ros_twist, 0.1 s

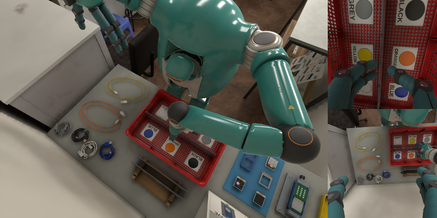R 341 -148 1311, 0 0 -100, 0 100 0, 126, tips 0 -75 146, 12 74 147, -12 74 147. L 322 117 909, -11 0 -99, 99 1 -11, 18, tips 0 18 145, 12 -17 146, -12 -17 146. Base. Camera 558 209 1620, -37 -26 -89, -56 83 -1

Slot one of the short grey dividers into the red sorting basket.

right_twist: {linear: {x: 0.000, y: 0.000, z: 0.000}, angular: {x: 0.00, y: 0.00, z: 0.00}}
right_gripper: {position: 0.126}
right_thumb: {thumb_x: 0.000, thumb_y: 0.000, thumb_z: 0.000}
right_index: {index_x: 0.000, index_y: 0.000, index_z: 0.000}
right_middle: {middle_x: 0.000, middle_y: 0.000, middle_z: 0.000}
left_twist: {linear: {x: 0.203, y: 0.000, z: 0.047}, angular: {x: 0.00, y: 0.00, z: 0.00}}
left_gripper: {position: 0.018}
left_thumb: {thumb_x: 0.000, thumb_y: 0.000, thumb_z: 0.000}
left_index: {index_x: 0.000, index_y: 0.000, index_z: 0.000}
left_middle: {middle_x: 0.000, middle_y: 0.000, middle_z: 0.000}
cmd_vel: {linear: {x: 0.000, y: 0.000}, angular: {z: 0.00}}
